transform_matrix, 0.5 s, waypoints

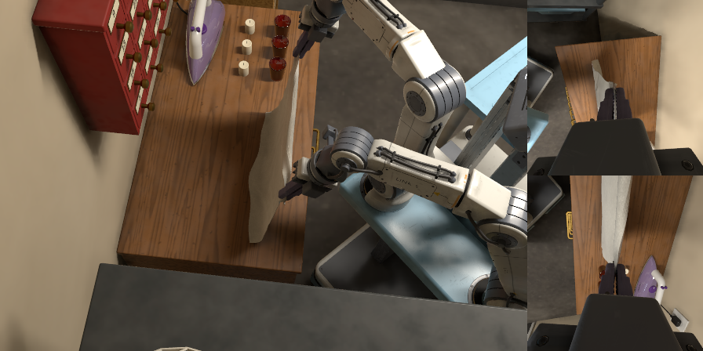R 300 -528 328, 21 -20 -96, 68 -67 29, 3. L 561 -264 326, 30 -30 -90, 64 -64 43, 3. Camera 926 70 1440, -29 -32 -90, -78 63 2
right matrix: 0.704 0.680 0.207 0.300 0.711 -0.674 -0.202 -0.528 0.003 0.289 -0.957 0.328; gripper: 0.003
left matrix: 0.707 0.640 0.301 0.561 0.707 -0.639 -0.302 -0.264 0.000 0.427 -0.904 0.326; gripper: 0.003

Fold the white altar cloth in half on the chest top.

right matrix: 0.703 0.672 0.233 0.300 0.711 -0.665 -0.229 -0.522 0.001 0.327 -0.945 0.368; gripper: 0.000
left matrix: 0.707 0.621 0.337 0.560 0.707 -0.624 -0.334 -0.256 0.003 0.475 -0.880 0.368; gripper: 0.000
